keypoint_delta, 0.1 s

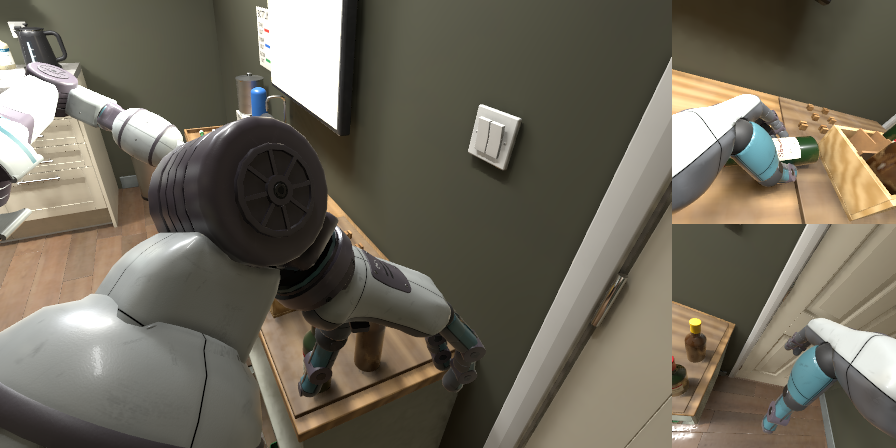R 58 330 239, 1 100 0, 99 -1 16, 119, tips 21 -14 152, 30 130 154, 6 130 155. L -192 598 947, 42 62 -66, -84 0 -54, 48, tips 22 -23 154, 30 -92 155, 6 -91 155. Base. Camera 1397, 2 54 84, 100 -4 0

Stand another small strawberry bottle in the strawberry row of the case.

R500500500t500500500i500500500m500500500 L500500499514500509485500491t501483497i500513498m500505499 B500500500
